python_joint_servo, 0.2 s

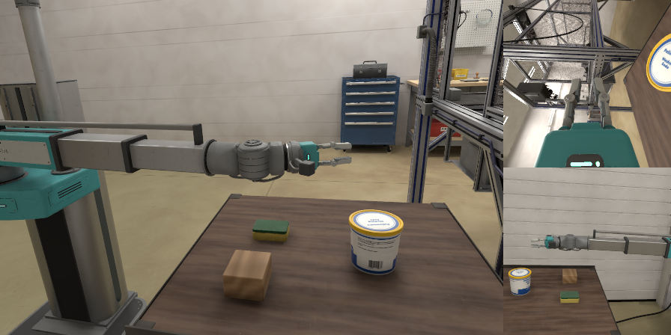R joints -83 198 178 93 -22 -8, 104 1038 1066, -26 96 2, 8 4 -100, 18. Torso joints 563. Camera 820 1012 1267, -92 -23 -31, -23 97 -5
arm.servo_j([-1.447, 0.198, 0.178, 1.621, -0.390, -0.134])
arm.gripper.move(0.018)
torso.move(0.563)

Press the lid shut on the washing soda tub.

arm.servo_j([-1.455, 0.203, 0.184, 1.472, -0.427, -0.128])
arm.gripper.move(0.000)
torso.move(0.561)
